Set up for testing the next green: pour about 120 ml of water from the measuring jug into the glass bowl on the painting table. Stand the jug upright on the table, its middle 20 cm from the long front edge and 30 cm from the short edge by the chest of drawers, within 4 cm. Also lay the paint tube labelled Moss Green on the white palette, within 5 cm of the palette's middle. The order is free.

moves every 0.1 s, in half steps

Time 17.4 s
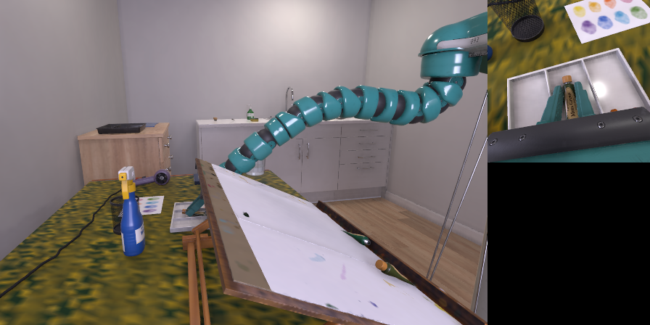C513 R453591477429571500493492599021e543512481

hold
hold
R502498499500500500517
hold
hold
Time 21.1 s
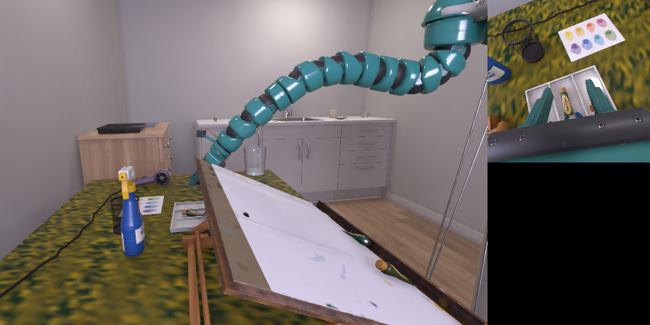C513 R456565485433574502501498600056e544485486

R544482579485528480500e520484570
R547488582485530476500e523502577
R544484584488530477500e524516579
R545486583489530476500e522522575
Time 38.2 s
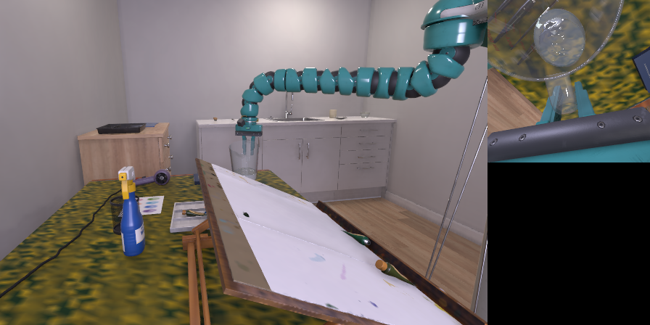C513 R505558561496600496403497522022e558480544

R536518547482532504500
R535520544483532505500e534542557
R533520540483532505500e540548555
R530522537484532507500e540546550
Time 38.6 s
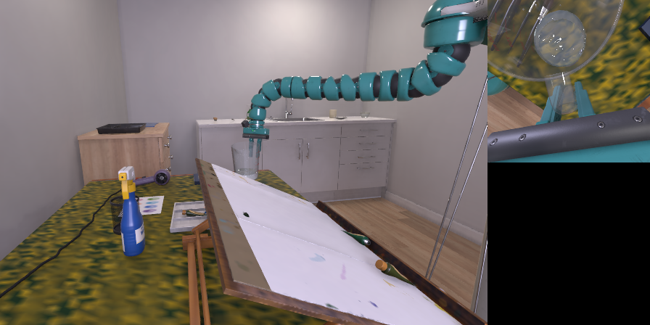C513 R512564570491599485411499545022e566487556

R524524533485532506500e536544541
R519524529486530508500e532540538
R515536520490520507500e520538526
R510540513493512505500
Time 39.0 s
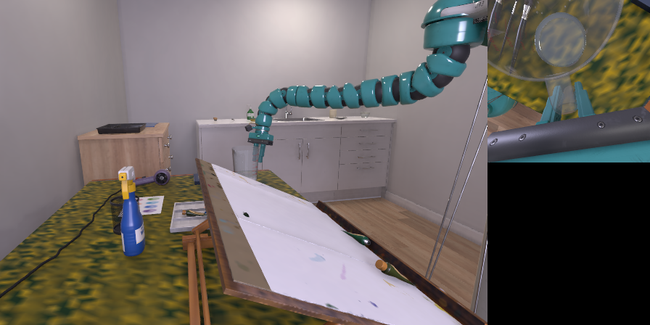C513 R514570576484597480420499560022e573496563

R508542503
R506532499
R504516498
R504504498e495514498
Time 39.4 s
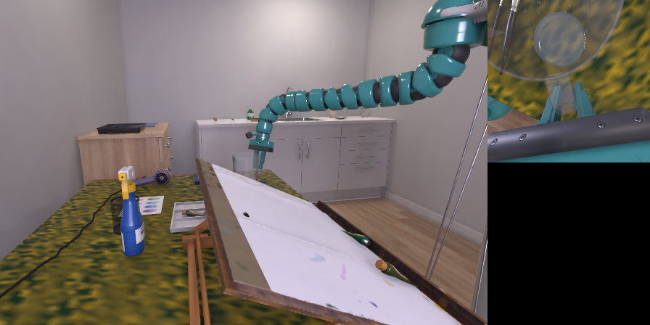C513 R515578577483596480422499562022e573500563

R505498498e497514499
Re498506501
hold
hold
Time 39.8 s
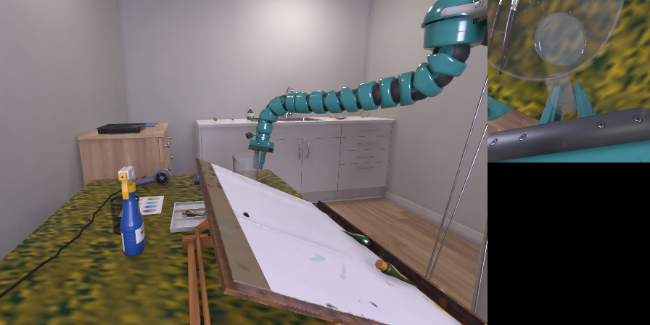C513 R515578577483596480422499562022e573502562

hold
R505494496496500502500
R505496496498500501534
hold
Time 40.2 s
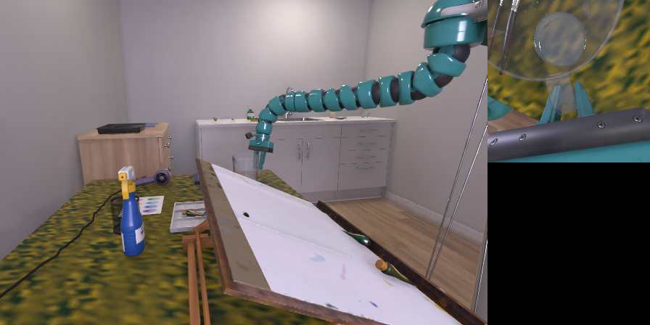C513 R515578577483596479421500562022e572501562

R505496498
hold
hold
hold
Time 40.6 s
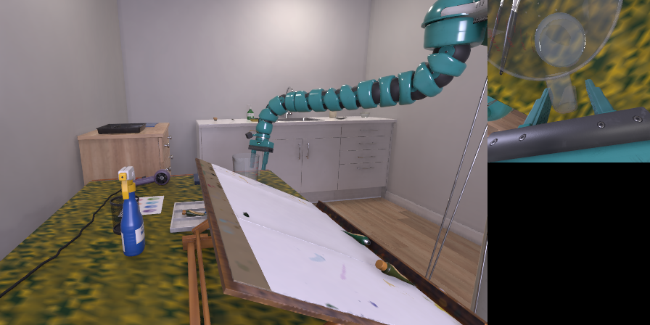C513 R515578577483596479422500562056e572500562

R508490499e505510502
R511476500e515514504
R514456507e517502508
R514432516e511472515
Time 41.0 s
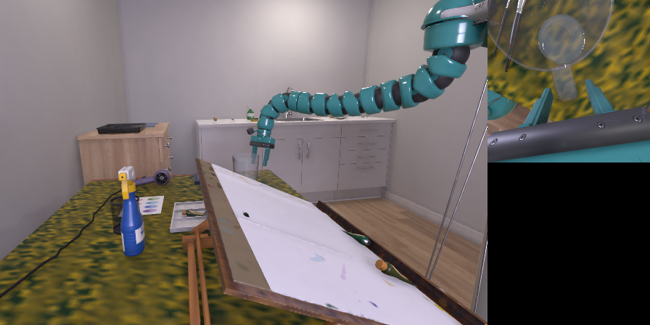C513 R517572578483596479422499562056e575504563

R516418521e512434527
R515414520e513400538
R519424518e514400536
R517444510e510436522
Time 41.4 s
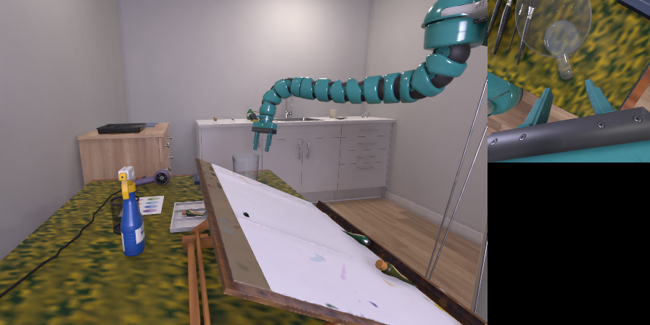C513 R519556583483596479422499562056e578488568

R511466504e503472512
R504484498
R504494498
hold
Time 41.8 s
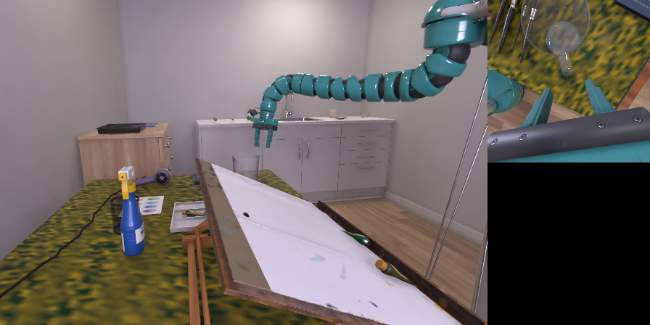C513 R520553583483596479422500562056e579485569

hold
hold
hold
hold
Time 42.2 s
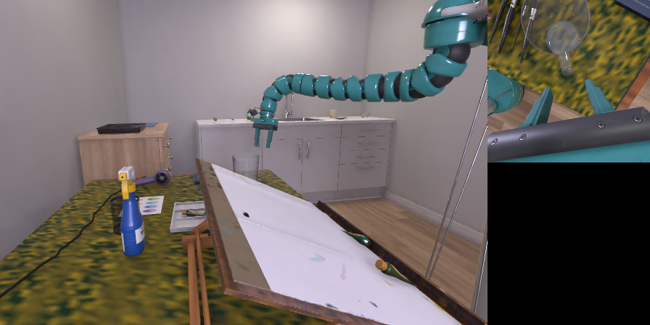C513 R520553583483596479422500562056e580485569

hold
hold
hold
hold
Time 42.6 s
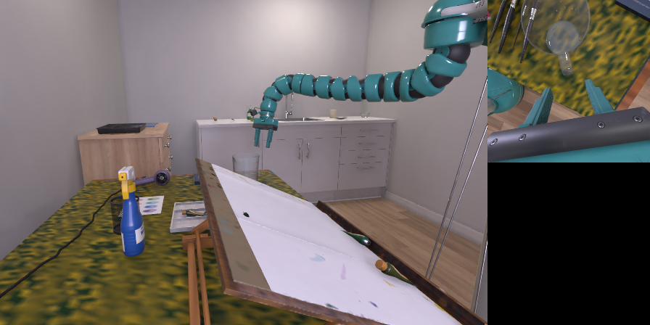C513 R520553583483596479422500562056e580485569

hold
hold
hold
hold
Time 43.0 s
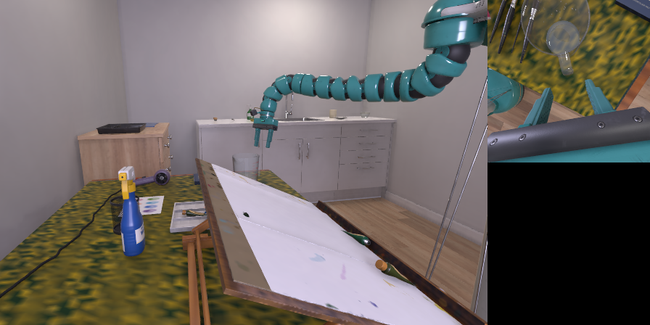C513 R520553583483596479422500562056e580485569

done
